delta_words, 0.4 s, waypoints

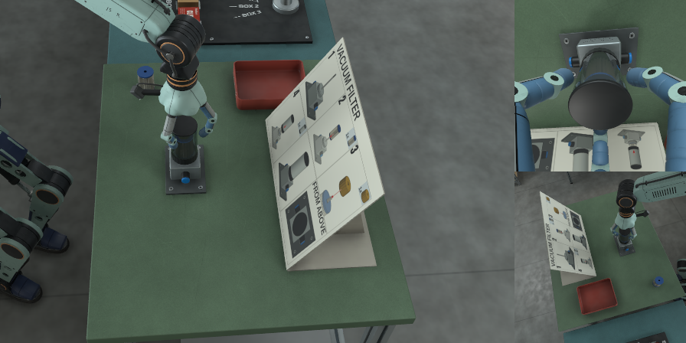R -89 1066 933, 0 100 0, 48 0 88, 62, tips 0 -39 146, 34 19 146, -34 20 146. Camera 1201, 5 79 61, 100 -6 0

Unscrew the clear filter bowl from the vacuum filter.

R right 0 cw 52 open 1t500500500i500500500m500500500
